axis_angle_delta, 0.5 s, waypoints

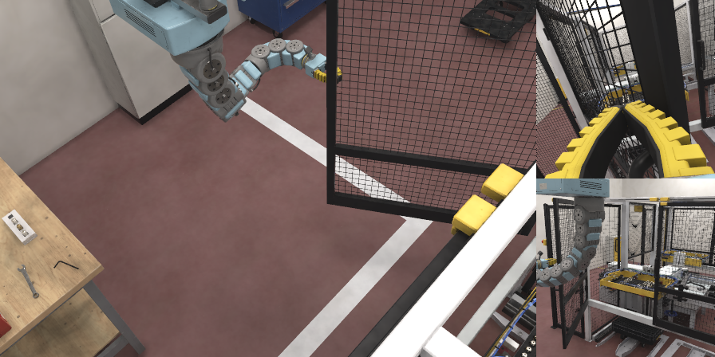R 230 480 1306, 100 0 0, 0 -100 0, 0. Base. Camera 1190 -624 2640, -49 37 -79, 69 72 -9

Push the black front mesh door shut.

position: 2.2 -3.4 0.0; rotation: -0.27 0.00 -0.96 1.8; gripper: 0.0
base: 0.0 0.0 0.0
